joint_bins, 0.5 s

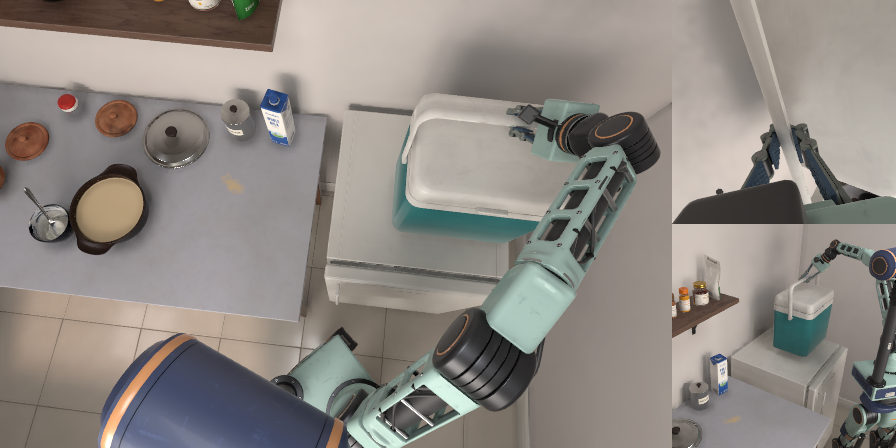R joints -10 26 4 67 29 62 47, 646 270 454, 30 54 -79, -57 -56 -60, 14. Torso joints 430. Camera 100 167 1157, 17 22 -96, 78 -62 0

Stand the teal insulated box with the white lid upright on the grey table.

126 124 128 133 128 126 129 0 128
